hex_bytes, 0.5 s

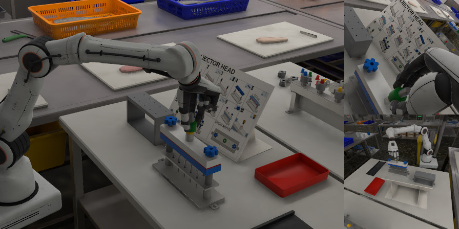R 86 731 1357, 0 100 1, 45 -1 89, 24, tips 22 41 176, 34 86 178, 9 88 178, -14 61 80, -31 60 72. Base. Camera 1811, 2 46 89, 100 -4 0

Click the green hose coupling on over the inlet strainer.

80A7F8839800800800EE0800800800800800800800800800800800800800800800800800800
